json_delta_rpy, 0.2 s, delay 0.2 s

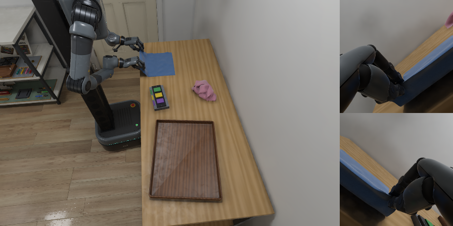R 281 -83 65, 60 -9 -80, 80 -3 60, 0, tips 17 37 124, 24 50 125, 6 50 124, -14 43 56. L 311 116 63, 60 -9 -80, -77 21 -60, 0, tips 16 -36 124, 24 -50 125, 6 -48 125, -14 -43 56. Base. Camera 209 -1118 953, 14 57 -81, 97 -25 -1

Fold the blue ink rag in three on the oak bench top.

{"right": {"position": {"x": 10.1, "y": -1.4, "z": 8.8}, "rotation": {"roll": 0.5, "pitch": 4.1, "yaw": 0.1}}, "left": {"position": {"x": 10.3, "y": -1.6, "z": 8.4}, "rotation": {"roll": 1.0, "pitch": 3.9, "yaw": 0.0}}}
